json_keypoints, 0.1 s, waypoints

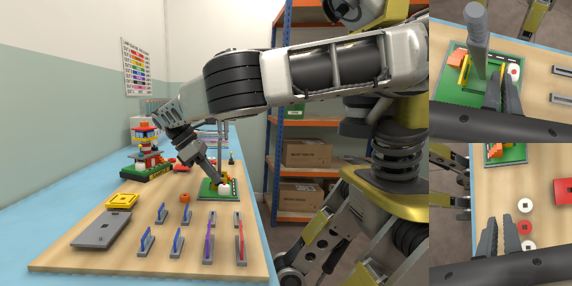R 380 -232 125, -9 49 -87, 98 17 0, 10. L 388 10 58, -61 -2 -79, -3 100 1, 5. Base. Camera 349 543 274, 8 -97 -22, -100 -8 0
{"right": {"points": [390.5, -290.8, 229.5, 365.5, -234.7, 125.3, 395.2, -229.5, 125.4]}, "left": {"points": [462.2, 11.6, 152.8, 388.1, 22.1, 58.2, 388.9, -2.8, 58.0]}, "base": [0.0, 0.0, 0.000]}

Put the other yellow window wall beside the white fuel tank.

{"right": {"points": [390.3, -290.5, 230.4, 365.1, -234.4, 126.3, 394.9, -229.0, 126.3]}, "left": {"points": [463.9, 11.7, 156.0, 390.1, 23.4, 61.1, 390.8, -4.3, 61.1]}}
